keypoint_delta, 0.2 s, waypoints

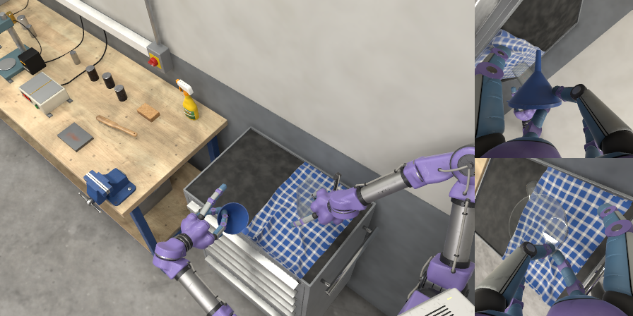R 198 1493 839, -19 87 45, 49 48 -73, 0, tips 0 -10 178, 116 0 177, 0 8 176, -116 0 177. L -163 1397 784, 59 32 74, -79 6 61, 0, tips 0 8 178, 115 0 177, 0 -8 178, -116 0 176. Camera 1640, -6 81 59, 100 7 0

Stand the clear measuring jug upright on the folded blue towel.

R500509499500500501500500501t500522485i501500500m502488494r499500500 L499499500497502502504501496t500488493i500500500m500521485r500500500
